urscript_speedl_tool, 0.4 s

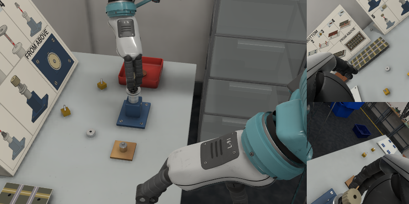R -42 493 638, 0 100 1, 13 1 -99, 23, tips 14 25 124, 24 63 125, 7 64 125. L 56 386 239, 0 100 0, 100 0 -7, 96, tips 15 12 123, 21 -106 124, 4 -106 125. Base. Camera 614, 1 66 75, 100 -1 0

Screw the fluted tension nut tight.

speedl(in_tool([0.000, 0.001, 0.001, 0.01, -0.01, 2.09]), a=5) # right
rq_move(237) # right
set_thumb([0.002, 0.014, -0.005]) # right
set_index([-0.002, -0.006, -0.002]) # right
set_middle([0.000, -0.010, -0.004]) # right
speedl(in_tool([0.000, 0.000, 0.000, 0.00, 0.00, 0.00]), a=5) # left
rq_move(0) # left
set_thumb([0.000, 0.000, 0.000]) # left
set_index([0.000, 0.000, 0.000]) # left
set_middle([0.000, 0.000, 0.000]) # left
set_base([0.000, 0.000, 0.000])
